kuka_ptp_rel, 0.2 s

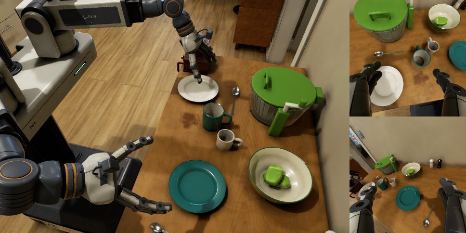R joints 34 95 6 61 -75 29, 578 -278 319, 72 53 -44, 48 -85 -24, 126, tips 0 -75 146, 12 74 147, -12 74 147. L joints 10 95 22 12 -66 66, 607 226 221, 51 -10 -86, -19 -98 0, 109, tips 0 63 148, 12 -64 148, -12 -64 148. Torso joints 630. Camera 685 -513 781, -17 64 -75, 97 25 0

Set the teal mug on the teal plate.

R: PTP_REL {A1 0.22, A2 0.02, A3 -1.5, A4 -0.10, A5 0.37, A6 0.25}
L: PTP_REL {A1 -3.84, A2 -3.76, A3 0.9, A4 -2.12, A5 3.85, A6 4.18}
L: GRIP(121.7)
